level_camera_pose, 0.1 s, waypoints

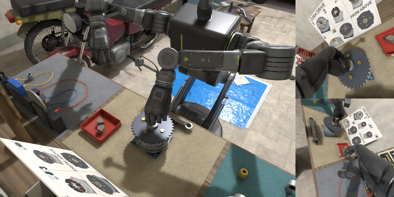R -173 520 746, 0 100 0, 15 0 -99, 59, tips 15 10 124, 24 83 125, 6 84 125, -10 40 66, -21 39 59. L 19 588 482, 1 100 -1, 39 0 92, 5, tips 16 -32 123, 18 -60 124, 6 -44 69, -10 -40 62, -21 -40 55. Base. Camera 713, 0 70 71, 100 0 0
R457630437500600500515500401059t500500500i500500500m500500500r500500500l500500500 L505647371501600499539500592005t500500500i500500500m500500500r500500500l500500500 B500500500

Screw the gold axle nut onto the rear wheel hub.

R457630436499600499513500401059t500499500r500501499 L505647370500600499575500566000t501478491i501521491m500500496r500500497l500499497
